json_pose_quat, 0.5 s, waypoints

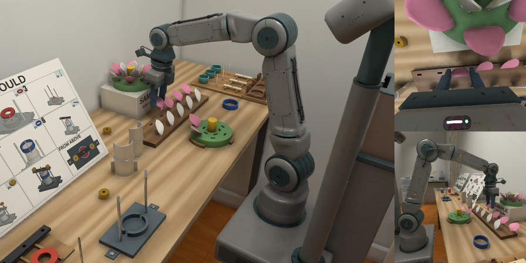R 541 -13 71, 9 1 -100, 7 -100 0, 44. Camera -120 901 649, 41 -75 -52, -86 -51 6
{"arm": {"position": [0.541, -0.013, 0.071], "rotation": [0.002, -0.998, -0.037, -0.045], "gripper": 0.044}}

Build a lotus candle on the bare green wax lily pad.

{"arm": {"position": [0.497, -0.007, 0.119], "rotation": [0.005, -0.996, -0.082, -0.046], "gripper": 0.040}}
